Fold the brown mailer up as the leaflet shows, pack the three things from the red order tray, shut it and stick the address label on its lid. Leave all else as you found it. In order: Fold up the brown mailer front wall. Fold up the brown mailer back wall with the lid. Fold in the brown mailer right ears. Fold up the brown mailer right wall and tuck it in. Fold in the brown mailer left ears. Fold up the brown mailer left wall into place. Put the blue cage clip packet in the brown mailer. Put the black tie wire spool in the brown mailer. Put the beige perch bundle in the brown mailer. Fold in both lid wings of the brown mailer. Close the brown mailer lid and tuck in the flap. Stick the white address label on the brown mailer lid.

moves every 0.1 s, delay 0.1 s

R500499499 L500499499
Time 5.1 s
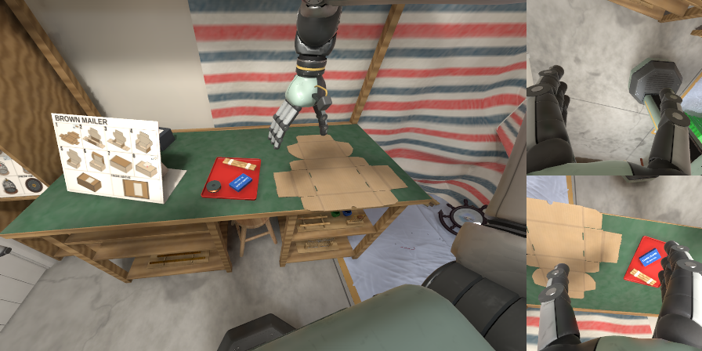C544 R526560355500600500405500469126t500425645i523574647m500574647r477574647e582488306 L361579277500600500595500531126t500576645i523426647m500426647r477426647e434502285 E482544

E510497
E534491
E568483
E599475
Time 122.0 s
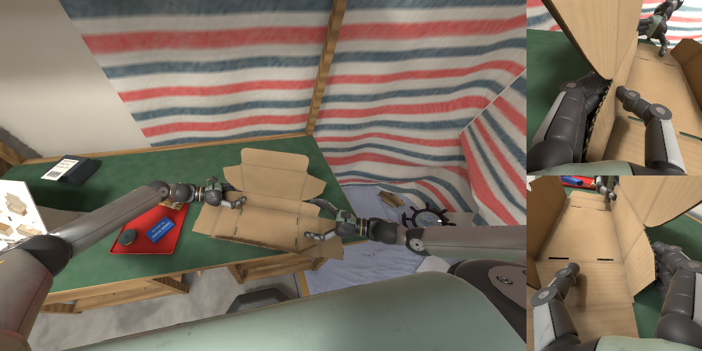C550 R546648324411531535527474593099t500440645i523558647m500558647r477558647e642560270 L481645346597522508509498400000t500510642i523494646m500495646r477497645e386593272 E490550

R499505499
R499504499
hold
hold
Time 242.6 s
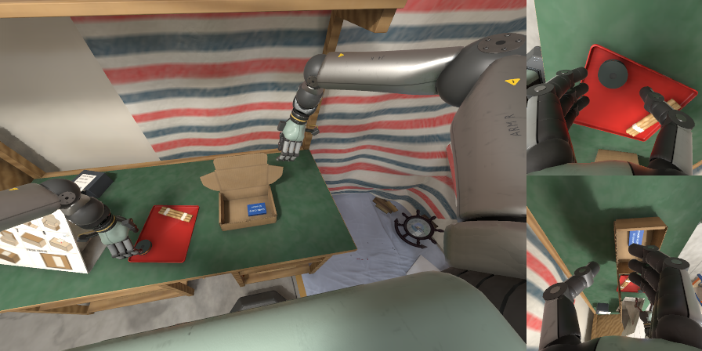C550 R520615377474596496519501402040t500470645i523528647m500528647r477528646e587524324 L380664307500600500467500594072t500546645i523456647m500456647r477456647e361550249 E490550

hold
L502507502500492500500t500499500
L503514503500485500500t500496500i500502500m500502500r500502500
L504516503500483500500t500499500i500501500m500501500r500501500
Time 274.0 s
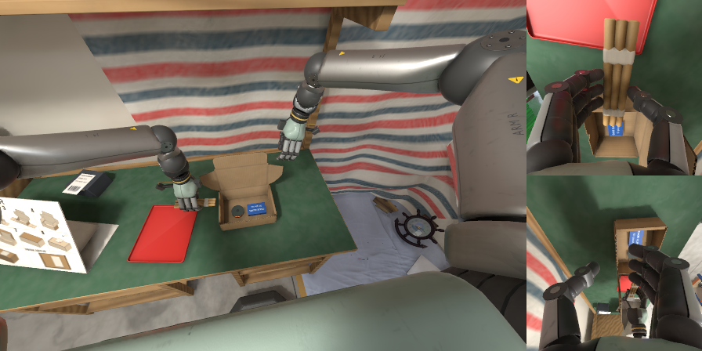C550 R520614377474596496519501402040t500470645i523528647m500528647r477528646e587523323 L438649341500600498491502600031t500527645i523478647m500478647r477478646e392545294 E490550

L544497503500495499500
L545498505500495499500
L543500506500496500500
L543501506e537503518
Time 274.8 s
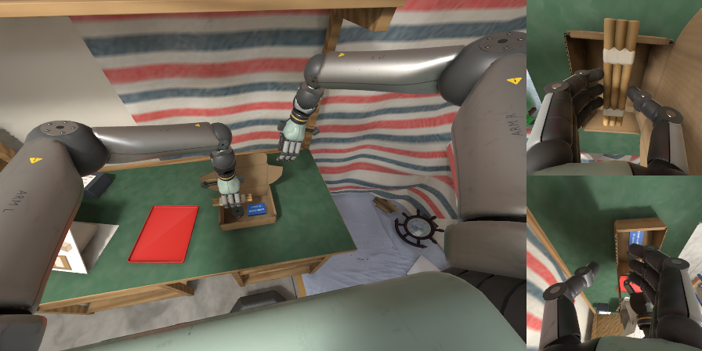C550 R520615377474596496519501402040t500470645i523528647m500528647r477528646e587524323 L474651347500600498483502599031t500527645i523478647m500478647r477478646e420550307 E490550

L528512504
L520518502
L513523501
L506527500
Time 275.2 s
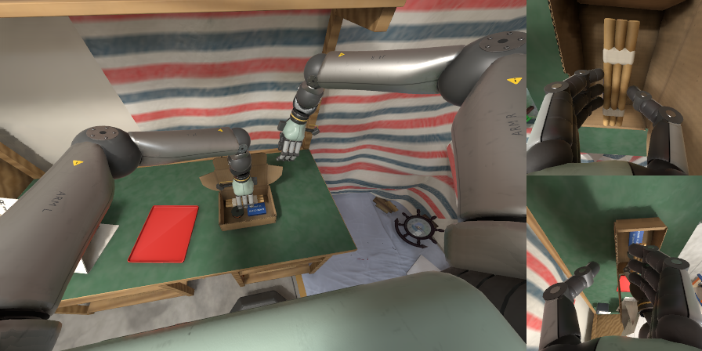C550 R520615377474596496519501402040t500470645i523528647m500528647r477528646e587524323 L483659349500600498483502599031t500527645i523478647m500478647r477478646e430556309 E490550

L503529499
L500525498
L499520498
L499515499
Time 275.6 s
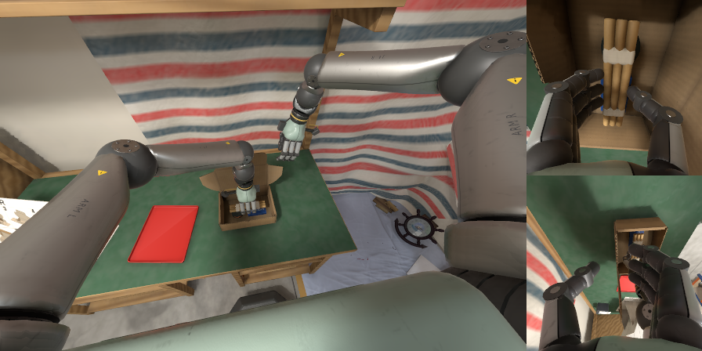C550 R520615377474596496519501402040t500470645i523528647m500528647r477528646e587524323 L484670349500600498483502599031t500527645i523478647m500478647r477478646e434563309 E490550

L499512499
L499508499
L499504498
L500501498
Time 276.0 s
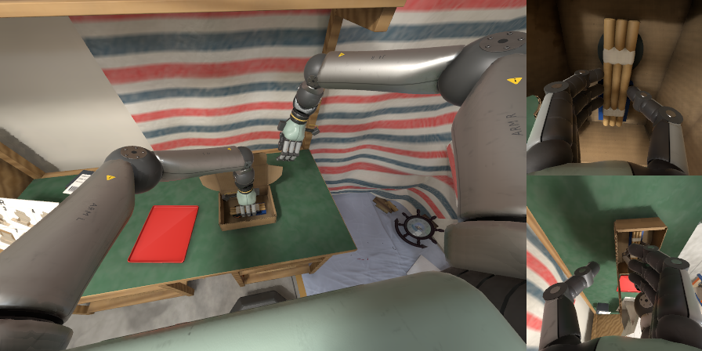C550 R520615377474596496519501402040t500470645i523528647m500528647r477528646e587524323 L484674349500600498483502599031t500527645i523478647m500478647r477478646e435566308 E490550

hold
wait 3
L499499499
L498499499
hold
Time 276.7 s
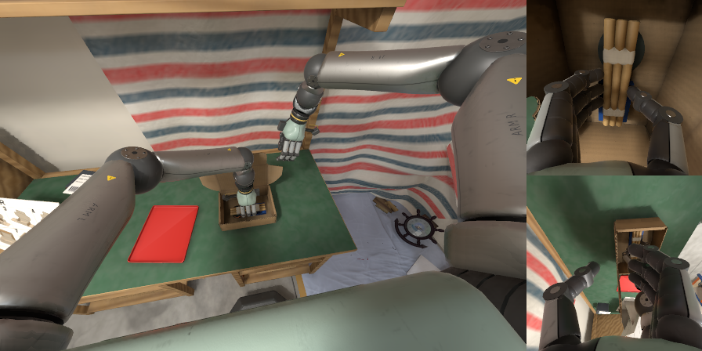C550 R520615377474596496519501402040t500470645i523528647m500528647r477528646e587524323 L484675349500600498483502599031t500527645i523478647m500478647r477478646e435566308 E490550

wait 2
Lt500493498i500504499m500504499r500503499
L499499498t500501500i500501500m500501500r500501500
Li500499500m500499500r500499500
Li500499500
Lt500500499i500498500m500498500r500498500
L499499499t500501500
Lt500505500i500495500m500495500r500495500
Lt500508500i500491500m500491500r500491500
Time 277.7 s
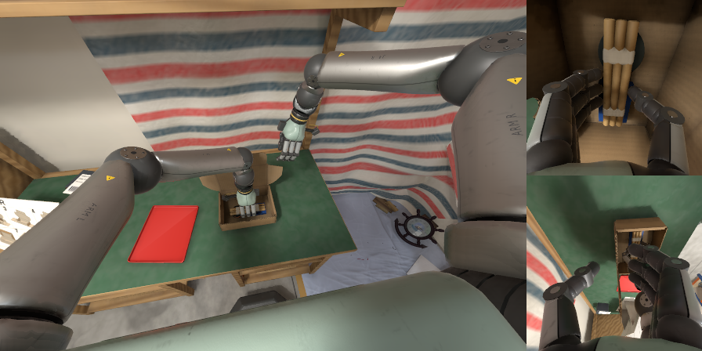C550 R520615377474596496519501402040t500470645i523528647m500528647r477528646e587524323 L484675348500600498483502599036t500529645i523476647m500476647r477476647e434566308 E490550

Lt500506500
Lt500503500
Lm500498499
hold
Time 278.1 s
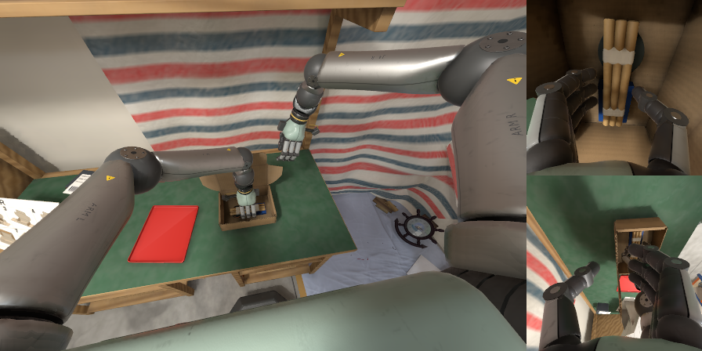C550 R520615377474596496519501402040t500470645i523528647m500528647r477528646e587524323 L484675349500600498483502599050t500535645i523467647m500467647r477467647e434566308 E490550

hold
hold
L499493499
L499485499
L498475499
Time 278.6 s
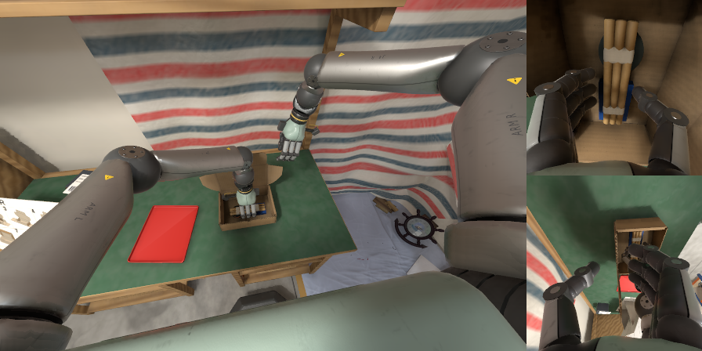C550 R520615377474596496519501402040t500470645i523528647m500528647r477528646e587524323 L484673349500600498483502599050t500535645i523467647m500467646r477467647e434565308 E490550

L497467498
L496459498
L494454497e489469501
L488457496e487464499
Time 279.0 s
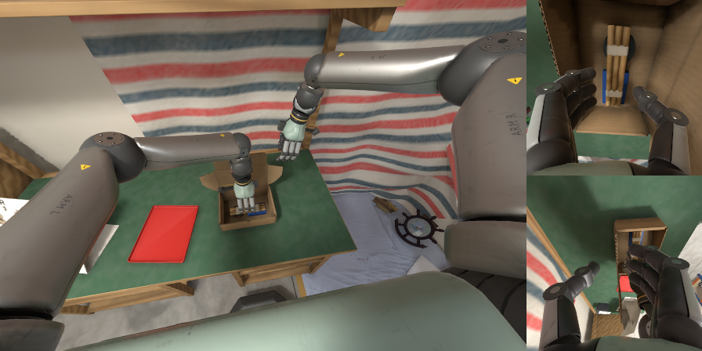C550 R520615377474596496519501402040t500470645i523528647m500528647r477528646e587524323 L482655348500600499483501599050t500535645i523467647m500467646r477467647e428553309 E490550

L481463495500500500500
L469466493501500500500e472470492
L459468492e464467487
L455469493500500498500
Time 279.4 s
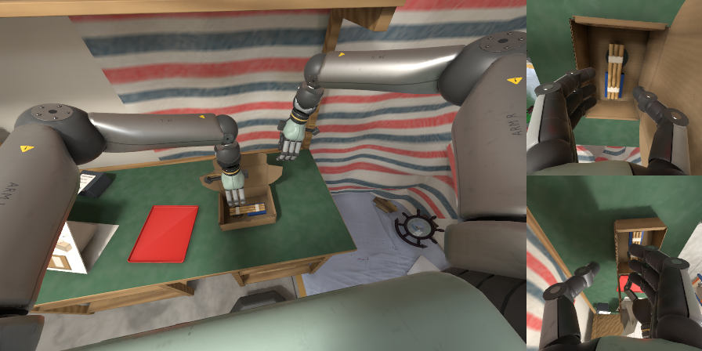C550 R520614377474596496519501402040t500470645i523528647m500528647r477528646e587524323 L470640346500600500483500599050t500535645i523467647m500467646r477467647e415539305 E490550

L456469495501500496500
L456466499502500492500
L456465502502500488500
L459469506503500486500e454493466
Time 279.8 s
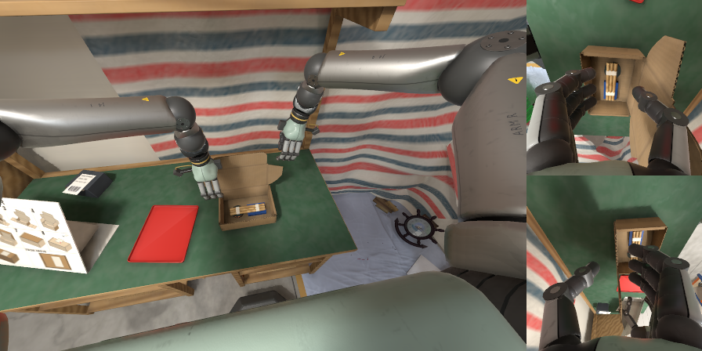C550 R520614377474596496519501402040t500470645i523528647m500528647r477528646e587524323 L451625345512599503483499599050t500535645i523467647m500467646r477467647e393532292 E490550

L468477510503501486500
L478486518501500491500
L487494526
L493498531500500500500
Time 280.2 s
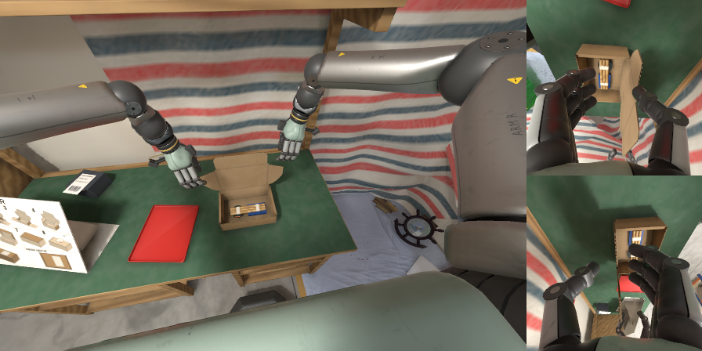C550 R520614377474596497519502402040t500470645i523528647m500528647r477528646e588524324 L441619354525597505483499599050t500535645i523467647m500467646r477467647e387531287 E490550

L494499532
L496498520501500500500
L498499505
hold
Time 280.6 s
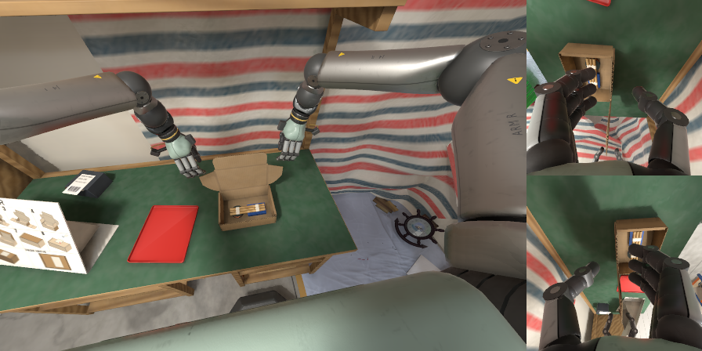C550 R520614377474596496519501402040t500470645i523528647m500528647r477528646e587524323 L439619362525597505484499599050t500535645i523467647m500467646r477467647e391531290 E490550

hold
hold
hold
L501500499
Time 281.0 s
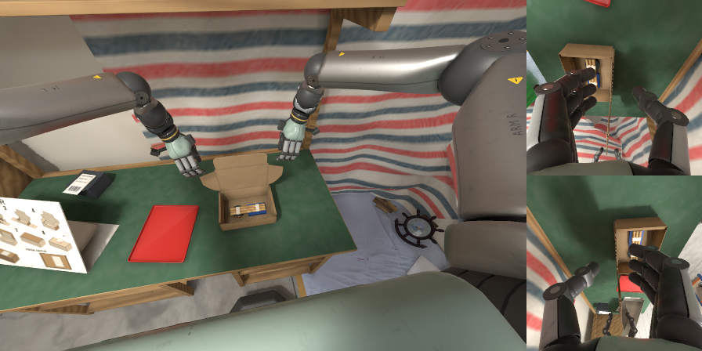C550 R520614377474596496519501402040t500470645i523528647m500528647r477528646e587524323 L439619362525597506483498599050t500535645i523467647m500467646r477467647e391531291 E490550

L502500499
hold
hold
hold
R499509498t500503500i500496500m500496500r500497500 L501508498t500497500i500504499m500503500r500504500
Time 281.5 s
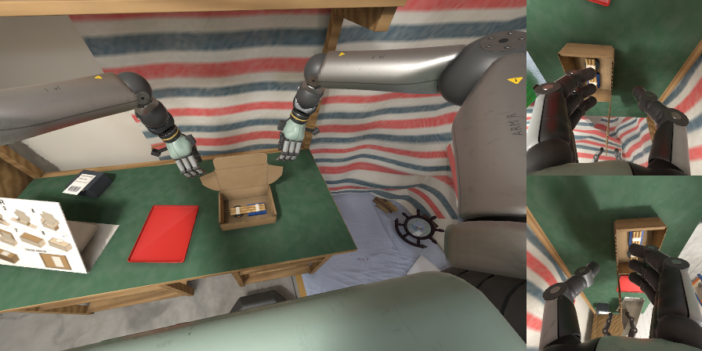C550 R520614377474596496519501402040t500470645i523528647m500528647r477528646e587524323 L440619363525597506483498599050t500535645i523467647m500467646r477467647e392531291 E490550

R498518497500501501500t500504500i500495500m500495500r500495500 L503517497501500499500t500493500i500508499m500507500r500507500
R498522496t500504500i500495500m500495500 L504520498t500490500i500511500m500510500r500510500
R499520497501501501500t500504500i500495500m500495500r500495500 L503517499501500499500t500488500i500511500m500511500r500511500
R498519496501501501500t500504500i500495500m500495500r500495500 L503516499t500497500i500501500m500501500r500502500
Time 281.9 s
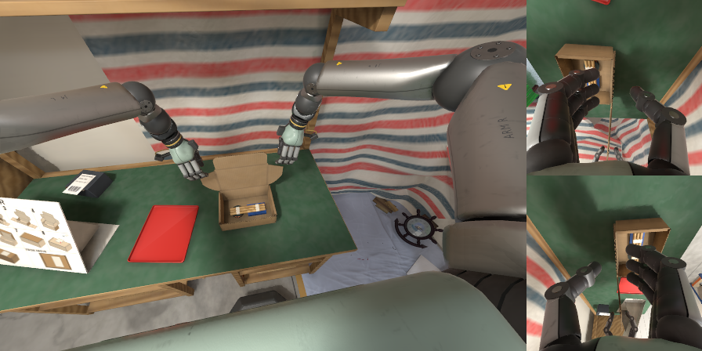C550 R519622376473596497518501402032t500474645i523523647m500523647r477524646e588529325 L441626362526596506483498599036t500528645i523475647m500475646r477475647e391536291 E490550

R498517497t500504500 L503515499t500493498i500503499m500503499r500504499
R497516497t500504500i500498500m500498500 L504515499t500498500i500503500m500502500r500502500
R496515498t500506498i500496499m500497499r500497499 L504514500t500499500i500500501m500499500r500501500
R496514498t500500501i500500499m500499500r500499500 L504512500t500496500i500502500m500502500r500502500
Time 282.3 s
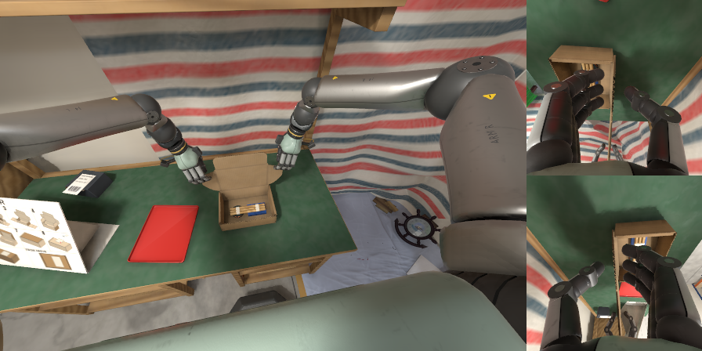C550 R518630375472596497517502401023t500478644i523519647m500519647r477519646e587533326 L442633362527596507483498599027t500523644i523479646m500478646r477479646e392540293 E490550

R496513499t500501500i500499500m500499500 L505510500t500500501i500501500m500500501r500501500e506504505
R496512498t500507498i500497499m500496499r500497499 Lm500499500
R496510499t500501500i500501500m500501500r500501500 L501501499t500496498i500504499m500502499r500503499
R498506499t500499501r500501501 Lt500499500i500501500m500502500r500501500
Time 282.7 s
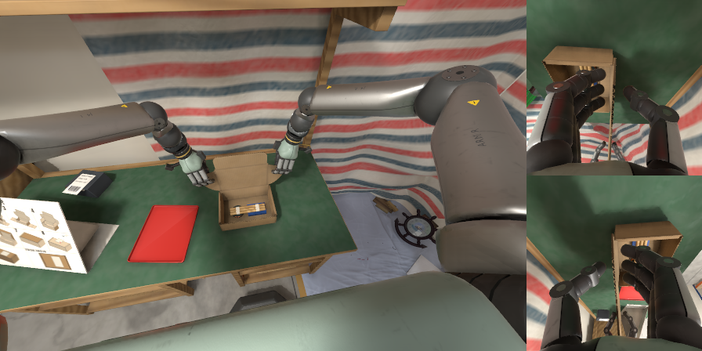C550 R516635375472596497517502401017t500482644i523517646m500516646r477517646e585536327 L444636363527596507484498599027t500522645i523480647m500478646r477480646e393541294 E490550

Lt500498500m500501500
R500499499i500501501 Lt500494499i500502500m500502500r500502500
Lt500489496i500505498m500505498r500505498
Lt500501500i500499500m500501500r500499500
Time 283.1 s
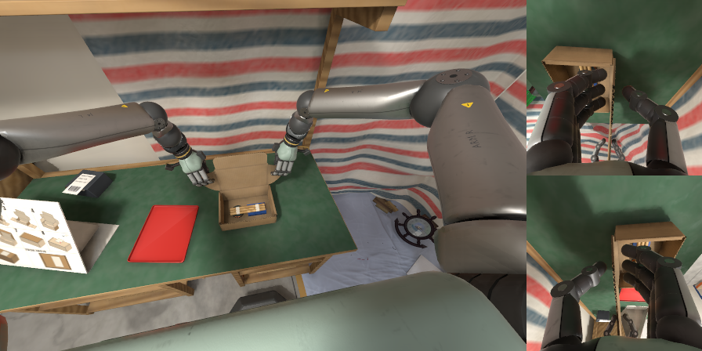C550 R516637375472596497517502401021t500480645i523519646m500518646r477519647e585537327 L444637363527596507484497599020t500518644i523482646m500480646r477482646e393541294 E490550

Lm500500501r500498501
Li500497501
L499498498
Lt500502501
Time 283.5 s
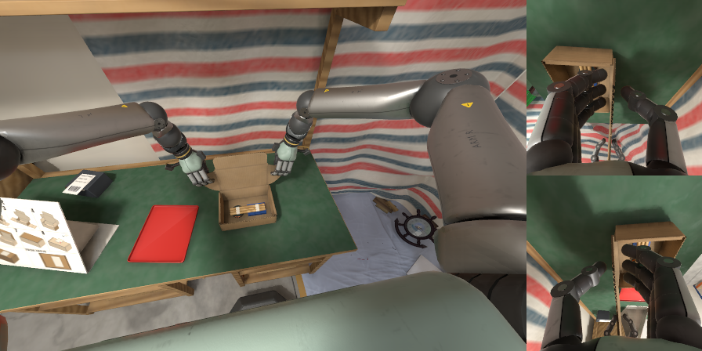C550 R516637375472596497517502401021t500480645i523519647m500519646r477519647e585537327 L444637363527596507484498599021t500519644i523481646m500481647r477481647e393541294 E490550

hold
hold
Rt500504500i500496500m500497501r500495500 Lt500497500i500503500m500504500r500504500
Rt500505500i500495500m500496501r500494500 Lt500495500i500504500m500505500r500505500
Rt500505500i500494500m500495500r500494500 Li500504500m500505500r500506500
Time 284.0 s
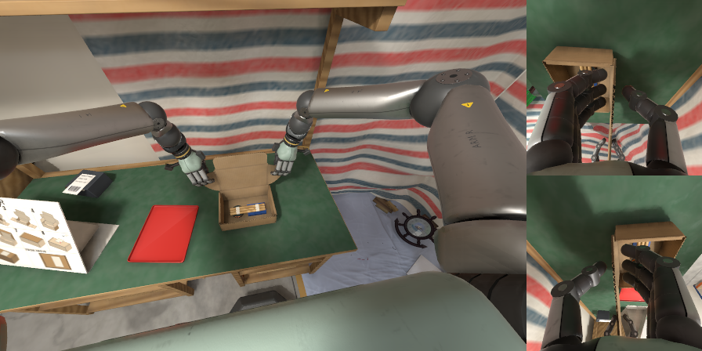C550 R516637375472596497517502401017t500482645i523516647m500517647r477516647e585537327 L443636363527596507483497599017t500518645i523483646m500483647r477484647e393541294 E490550

Rt500505500i500494500m500494500r500494500 Lt500495500i500504500m500505500r500506500
Rt500505500i500494500m500494500r500494500 Lt500495500i500504500m500505500r500506500
Rt500505500i500494500m500494500r500494500 Lt500495500i500504500m500505500r500506500
Rt500505500i500494500m500494500r500494500 Lt500495500i500504500m500506500r500506500
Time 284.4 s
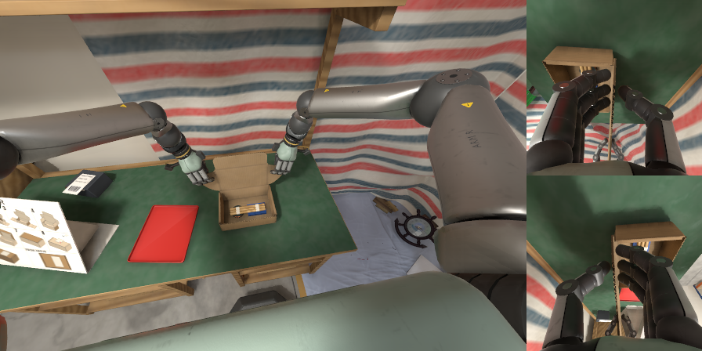C550 R516637375472596497517502401005t500487645i523509647m500510647r477509647e585537327 L443636363527596507483498599006t500513645i523488646m500489647r477490647e393541294 E490550

Rt500505500i500495500m500494500r500495500 Lt500495500i500505500m500506500r500506500
Rt500501499i500498499m500498499r500498499 Lt500495500i500505500m500505499
Rt500506497i500497498m500497498r500497498 Lt500501500i500505500m500501499r500501499
Rt500511494i500494497m500495497r500494497 Lt500498499i500500499m500502499r500503499
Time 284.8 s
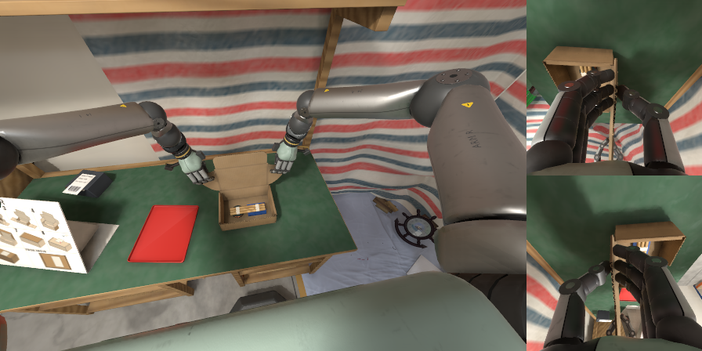C550 R516637375472596497517502401000t500489645i523507647m500507647r477506647e585537327 L443636363527596507484497599000t500511646i523492647m500493647r477493648e393541294 E490550

Rt500515493i500492497m500493497r500492497 Lt500493497i500502499m500505499r500506498
Rr500493497 Lt500487494i500504498m500507498r500508497
Lt500484492i500506497m500509496r500510495
hold
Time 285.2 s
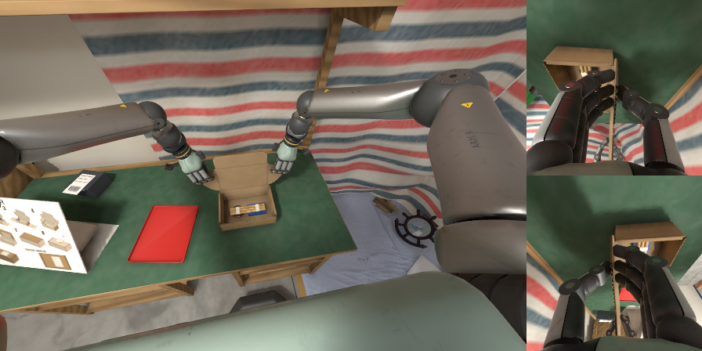C550 R516637375472596497517502401000t500490644i523506647m500506646r477506647e585537327 L443636363527596507484498599000t500510645i523493646m500494647r477495647e393541294 E490550

Ri500492496 Lt500485493i500506497r500509496
Li500506498
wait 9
R501498499
hold
L500499499
hold
hold
R500498497500503500500 L500499498500497500500
R500499496500506500500 L500499497500493500500
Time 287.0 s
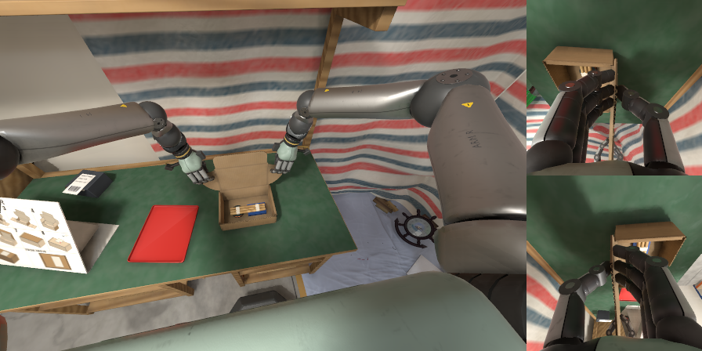C550 R516637375472596497517502401000t500490644i523506646m500506646r477506647e585537327 L443636363527596507484498599000t500509645i523493646m500494647r477495647e393541294 E490550

R501499495501509500500 L501499495500491500500
R501499494500511500500e507501498 L501499494501489500500
R501499494500514501500 L502498494501487499500
R500499494500515501500i500493497r500492496 L501499493500485499500
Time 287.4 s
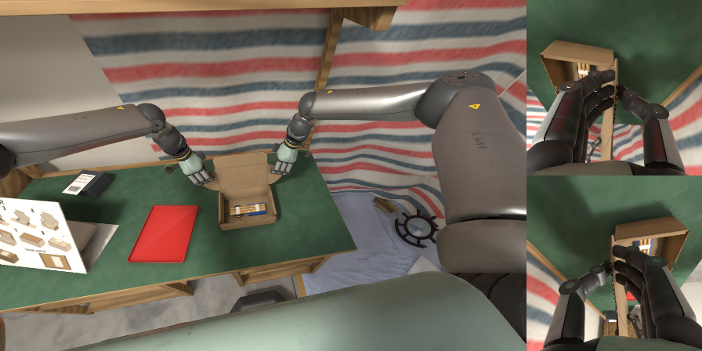C550 R516637374472596502502502400000t500490644i523506646m500506646r477506647e589537326 L444636361526596511469497595000t500509645i523493646m500494647r477494647e389542291 E490550

R499499493500517500500 L502499493500483499500
R499499492500518500500 L503499493500482500500
R498499492500517500500i500495498r500490496 L504499493500482500500
R498499492500517501500 L504499493500483499500
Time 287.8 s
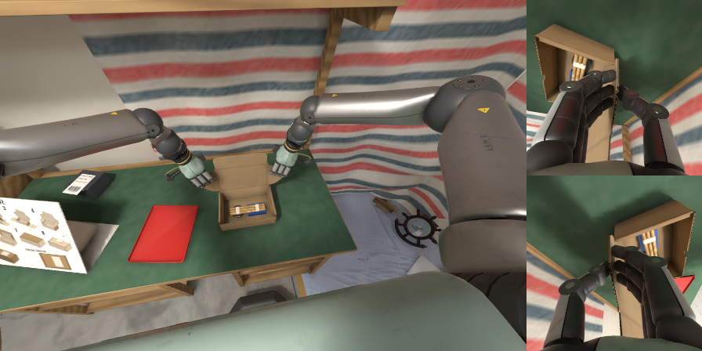C550 R516637371473596509477502403000t500490644i523504646m500506646r477508647e593539325 L445636359523596517446497584000t500510645i523494646m500494647r477493647e386544289 E490550

R498499493500517501500 L504499493500483499500i500504498r500511495
R497499493500518500500e498500501 L505499494500482500500
R497499493500518500500 L506499495500482500500
R497499494500517500500 L506500496500484499500
